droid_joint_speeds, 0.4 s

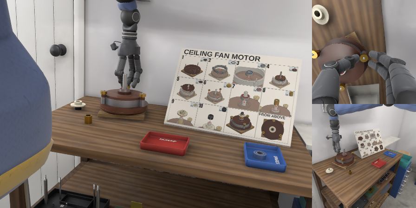R joints 102 7 -116 66 -72 20 163, 936 15 103, 0 0 -100, 97 -24 0, 25, tips 0 -24 177, 15 23 178, -15 24 178. Torso joints 681. Base. Camera -189 -428 350, 93 26 -26, 29 -96 7

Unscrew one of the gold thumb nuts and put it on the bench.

[0.00, 0.00, 0.00, -0.01, 0.00, 0.00, 0.00, 0.89, 0.000, -0.001, -0.002, 0.000, -0.015, 0.000, 0.000, -0.012, 0.000, 0.000, 0.000, 0.000, 0.000]
